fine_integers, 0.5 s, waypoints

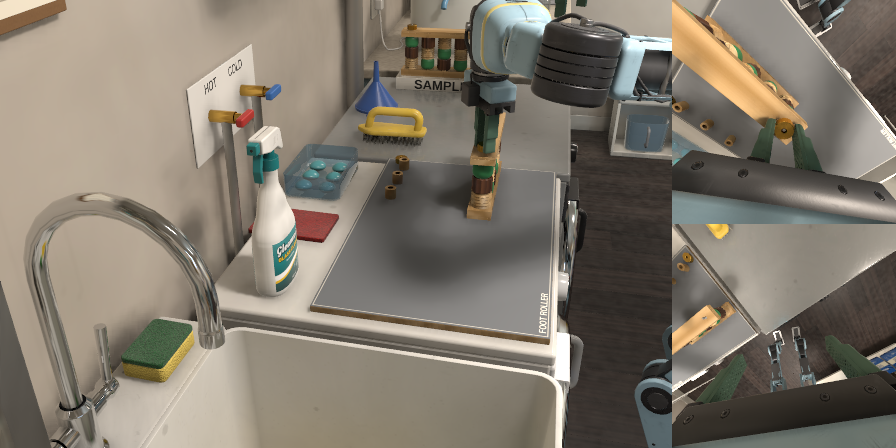R 428 -56 1173, 0 0 -100, 0 -100 0, 110. L 423 325 1005, 0 0 -100, -78 62 0, 25. Base. Camera -92 1441 1509, 53 -69 -48, -80 -59 -3
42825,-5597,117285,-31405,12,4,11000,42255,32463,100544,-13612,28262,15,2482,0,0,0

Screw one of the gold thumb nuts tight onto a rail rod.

42822,-5588,117324,-31405,13,-1,11000,42270,32456,100538,3528,31173,-33,1887,-20,10,0
